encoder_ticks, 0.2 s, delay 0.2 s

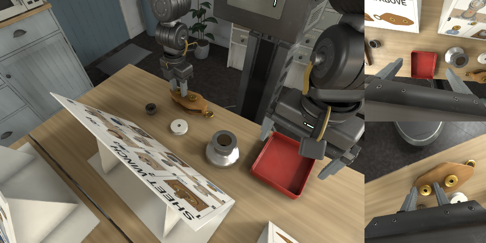R joints 105 5 -114 106 -64 9 10, 459 -44 57, 0 1 -100, -1 100 1, 42. L joints 121 44 -116 98 -84 21 140, 524 372 192, 0 0 -100, 0 -100 0, 110. Torso joints 723. Base. Camera 795 387 546, -39 -50 -78, -73 68 -8
3245,2101,756,3254,1317,2145,2160,42,3426,2554,727,3164,1096,2287,3638,110,723,0,0,2048

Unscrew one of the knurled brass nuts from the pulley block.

3212,2111,806,3246,1258,2131,2726,42,3426,2553,727,3164,1096,2287,3638,110,723,0,0,2048
